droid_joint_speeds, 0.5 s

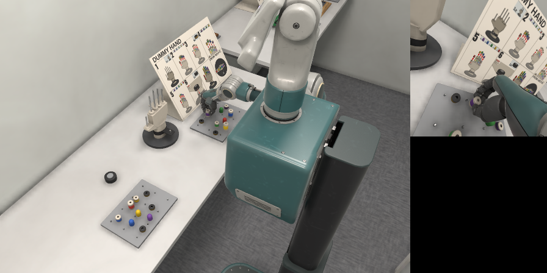R joints -8 42 7 89 31 -48 19, 473 -468 799, 4 -2 -100, 94 -33 5, 12, tips 15 40 123, 23 69 127, 3 64 127, -16 134 108, -36 120 90. Torso joints 777. Base. Camera -84 523 1809, 35 -60 -71, -86 -50 0

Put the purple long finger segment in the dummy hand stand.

[-0.02, 0.04, 0.04, 0.08, 0.02, -0.07, 0.02, 1.00, 0.000, 0.008, -0.001, 0.000, 0.000, 0.000, 0.000, 0.000, 0.000, 0.000, 0.000, 0.000, 0.000, 0.000, 0.000, 0.000, 0.000, 0.000, 0.000]
